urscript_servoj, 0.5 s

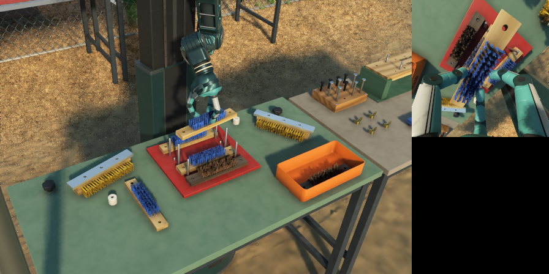R joints 56 -30 146 32 -88 135, 217 -94 208, 2 0 -100, -100 6 -2, 44, tips 0 -36 153, 24 14 151, -24 14 150. Torso joints 835. Base. Camera 1107 -924 1044, -58 54 -61, 66 75 4
servoj([0.9699, -0.5280, 2.5439, 0.5506, -1.5315, 2.3494])
rq_move(180)
set_thumb([0.000, -0.036, 0.153])
set_index([0.024, 0.014, 0.151])
set_middle([-0.024, 0.014, 0.150])
set_torso([0.835])
set_base([0.000, 0.000, 0.0000])

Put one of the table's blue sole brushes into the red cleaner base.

servoj([1.4467, -0.6879, 2.2746, 0.6940, -1.3912, 1.8088])
rq_move(205)
set_thumb([0.000, -0.025, 0.150])
set_index([0.017, 0.010, 0.148])
set_middle([-0.018, 0.010, 0.148])
